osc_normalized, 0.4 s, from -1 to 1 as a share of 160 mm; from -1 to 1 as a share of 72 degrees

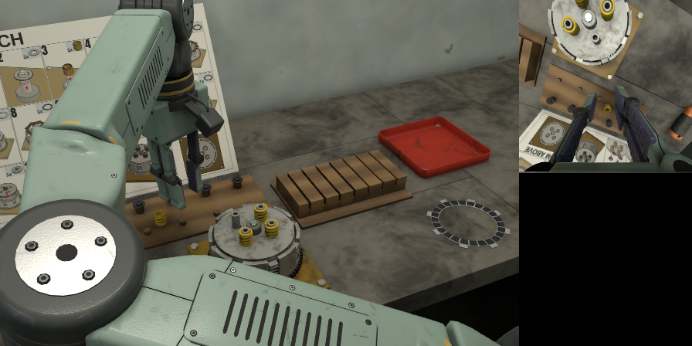R 738 83 107, -1 0 -100, -28 96 0, 30. Base. Camera 167 286 538, 71 -41 -57, -51 -86 -3

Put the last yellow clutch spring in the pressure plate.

[0.292, 0.088, -0.199, 0.000, 0.003, -0.076, 0.50, 0.000, 0.000, 0.000]
